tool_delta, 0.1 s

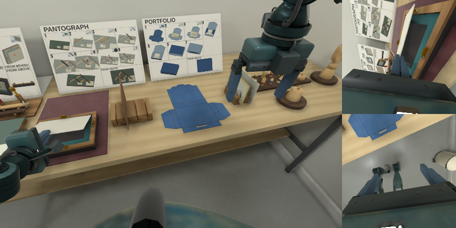R 196 233 303, 0 100 0, 99 0 10, 110. L -388 401 316, -25 40 88, 6 92 -40, 1. Base. Camera 490, 0 70 71, 100 0 0

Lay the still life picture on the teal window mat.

R500500500 L502500502500500500499 B500500500
